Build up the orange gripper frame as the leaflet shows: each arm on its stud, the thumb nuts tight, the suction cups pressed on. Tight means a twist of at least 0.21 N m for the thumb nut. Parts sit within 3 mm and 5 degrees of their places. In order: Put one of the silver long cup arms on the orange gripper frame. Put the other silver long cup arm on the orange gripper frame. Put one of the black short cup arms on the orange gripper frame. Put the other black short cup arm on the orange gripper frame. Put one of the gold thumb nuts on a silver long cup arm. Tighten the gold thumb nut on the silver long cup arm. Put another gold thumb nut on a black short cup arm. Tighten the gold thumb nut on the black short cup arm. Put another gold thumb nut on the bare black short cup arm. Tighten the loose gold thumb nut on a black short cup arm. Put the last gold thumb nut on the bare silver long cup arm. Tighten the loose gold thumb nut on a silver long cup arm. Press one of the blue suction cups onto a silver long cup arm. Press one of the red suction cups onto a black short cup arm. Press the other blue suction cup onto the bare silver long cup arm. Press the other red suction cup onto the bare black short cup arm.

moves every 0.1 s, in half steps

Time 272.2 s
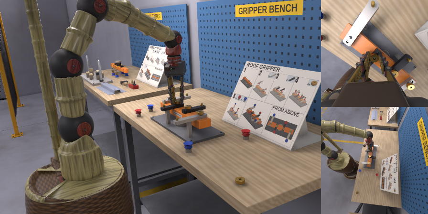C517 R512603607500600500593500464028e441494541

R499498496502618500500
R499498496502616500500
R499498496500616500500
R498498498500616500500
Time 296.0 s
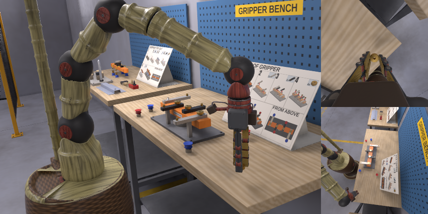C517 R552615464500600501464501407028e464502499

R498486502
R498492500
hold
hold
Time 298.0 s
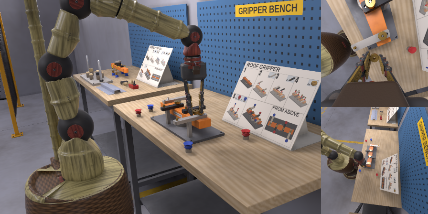C517 R527596548500600499598500518028e433490522

R463482617502398500500
R463484617504398503500
R463486617504398503500
R463490619502400502500
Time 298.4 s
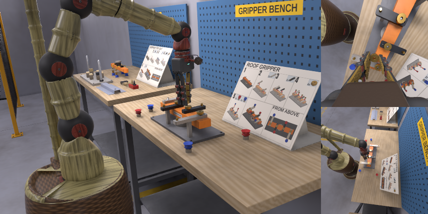C517 R519593573500600499558501581028e432490527

R463492619502404500500
R463492619504408501500
R461496619504412503500
R461500617502416502500
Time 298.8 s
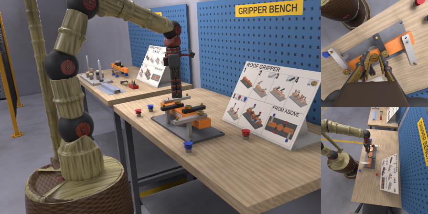C517 R511592600500600499492501600028e436491535

R464506613502424500500
R468508604504432501500
R473512587504446501500
R480512568504460501500
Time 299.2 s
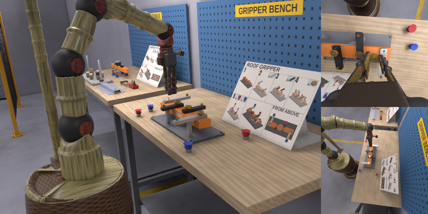C517 R504594620500600499448501585028e440494546

R486510546502474500500
R491508527502484500500
R496502511
R498498502
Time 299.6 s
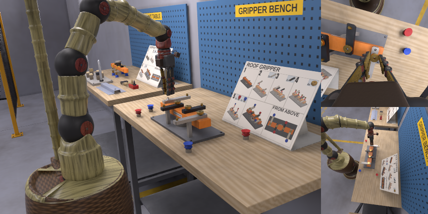C517 R502597630500600500434500575028e441496550

hold
hold
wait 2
R501496494
hold
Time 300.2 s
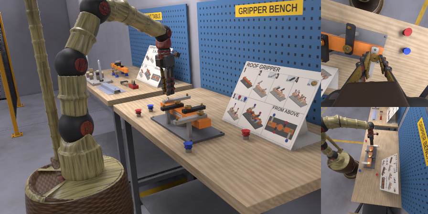C517 R502597630500600500434500575028e441496550

hold
hold
R498500498
R499504496
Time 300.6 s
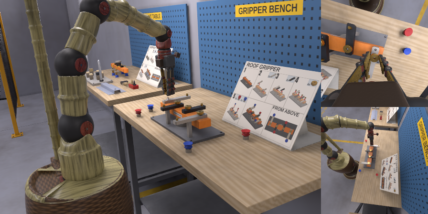C517 R502597630500600500434500575028e441496550

R499510496
R498512498
R498514498
R498512498
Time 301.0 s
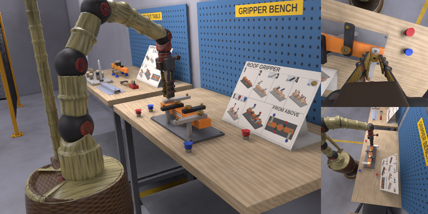C517 R502601629500600500434500575028e442496551

R499508496
R499504496
hold
hold
R500500498500546500500
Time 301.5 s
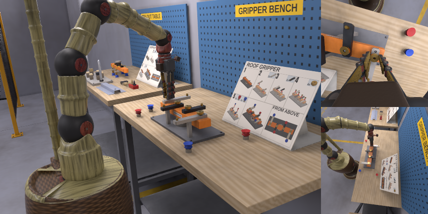C517 R502602629500600500434500575028e442497551

R501500496500594500500
R501500496500610500500
R501500496500610500500
R501500496500612500500
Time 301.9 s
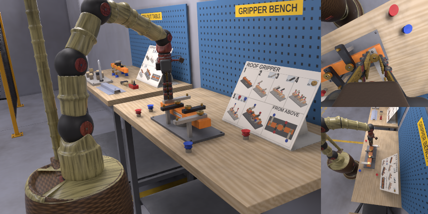C517 R502602629500600500503500600028e442497551

R499500496500612500500
R499500496500612500500
R499500496500612500500
R499500496500612500500
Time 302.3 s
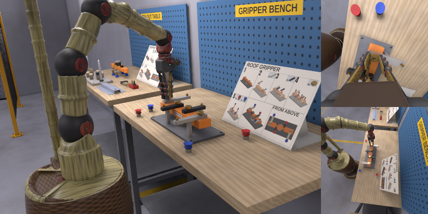C517 R502602629499600500576500565028e442497551

R499500496500612500500
R499500496500612500500
R499500496500610500500
R499500496500610500500
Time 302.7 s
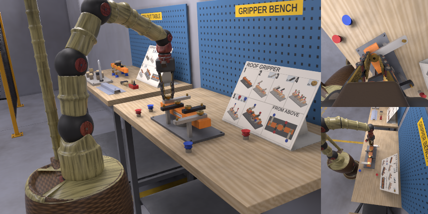C517 R502602629499600500599501487028e442497551

R499500496500612500500
R499500496500612500500
R498500498500612500500
R498500498500612500500
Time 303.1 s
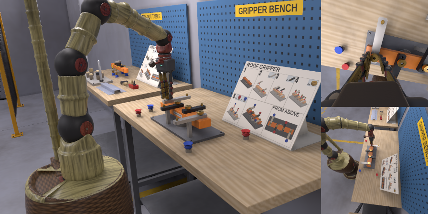C517 R502602629499600500557501418028e442497551

R498500498500612500500
R498500498500612500500
R498500498500612500500
R498500498500612500500
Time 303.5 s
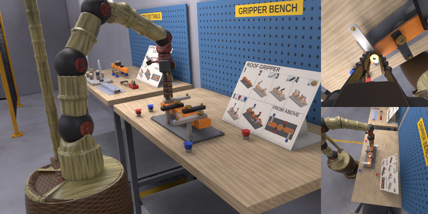C517 R502602629499600500477500403028e442497551

R498500498500610500500
R498500498500610500500
R498500498500612500500
R500500498500612500500
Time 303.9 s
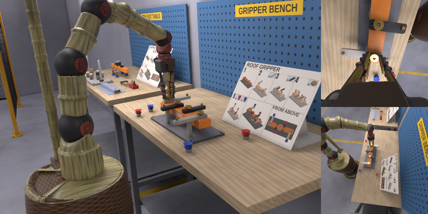C517 R502602629499600500412500452028e442497551

R500498498500612500500
R500498498500612500500
R500500498500604500510
R500500498500570500508
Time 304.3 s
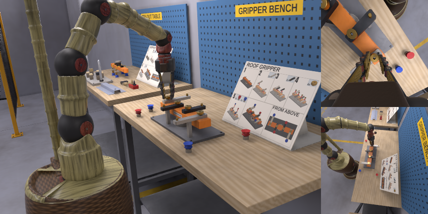C517 R502602629500600500405499531028e442497551

R500500498500532500500
R500500498500510500500
hold
R498496498
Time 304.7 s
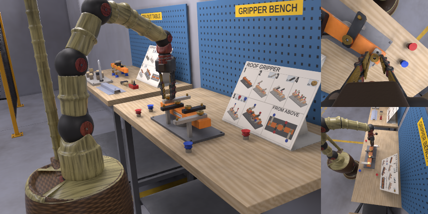C517 R502603630499600500411499545036e443497552

hold
hold
hold
hold
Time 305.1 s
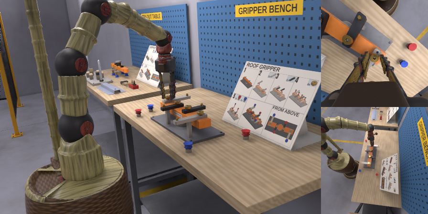C517 R502602630500600500411500545036e442497551

R499496496500452500500
R499496496500402500500
R499496496500386500500
R499496496500386500500
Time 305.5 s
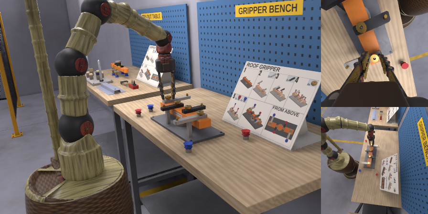C517 R502602629500600500402500478036e442497551

R498496498500386500500
R498498498500384500500
R498498498500384500500
R501496496500386500500
